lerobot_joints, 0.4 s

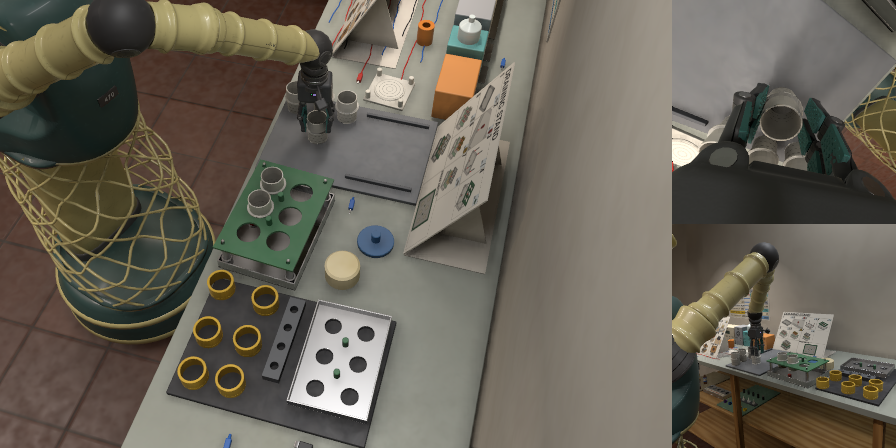R joints 127 -11 53 93 -45 -53 134, 614 285 87, 0 0 -100, -86 -50 0, 50. Torso joints 605. Camera 1346 -692 1354, -33 48 -82, 83 56 -1
{"j1.pos": 127.5, "j2.pos": -10.8, "j3.pos": 53.0, "j4.pos": 92.7, "j5.pos": -44.6, "j6.pos": -53.3, "j7.pos": 134.4, "grip.pos": 44, "t1.pos": 605.5}

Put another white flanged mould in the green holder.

{"j1.pos": 129.6, "j2.pos": -8.1, "j3.pos": 54.3, "j4.pos": 93.9, "j5.pos": -43.8, "j6.pos": -55.4, "j7.pos": 133.3, "grip.pos": 36, "t1.pos": 605.4}
